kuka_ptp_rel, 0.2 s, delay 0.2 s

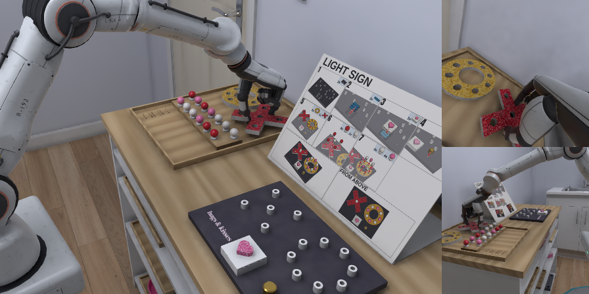R joints -6 32 82 -31 36 24, 811 59 42, 2 -1 -100, 98 -20 2, 38, tips 21 26 177, 22 106 178, 9 63 89, -14 61 79, -31 59 72. Torso joints 386. Base. Camera 51 -742 639, 51 67 -54, 79 -61 0

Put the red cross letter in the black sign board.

PTP_REL {A1 -0.06, A2 -3.56, A3 2.43, A4 0.23, A5 1.25, A6 -0.99}
GRIP(22.4)
